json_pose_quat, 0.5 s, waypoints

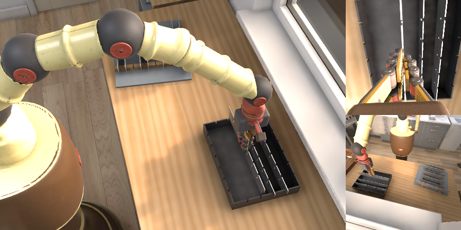R 723 -209 117, 0 0 -100, 99 -12 0, 1. Base. Camera 274 -799 1284, 19 55 -81, 93 -37 -3
{"arm": {"position": [0.723, -0.209, 0.117], "rotation": [0.001, 0.748, 0.664, -0.001], "gripper": 0.001}, "base": [0.000, 0.000, 0.000]}

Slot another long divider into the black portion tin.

{"arm": {"position": [0.723, -0.207, 0.099], "rotation": [-0.002, 0.748, 0.664, -0.005], "gripper": 0.000}}
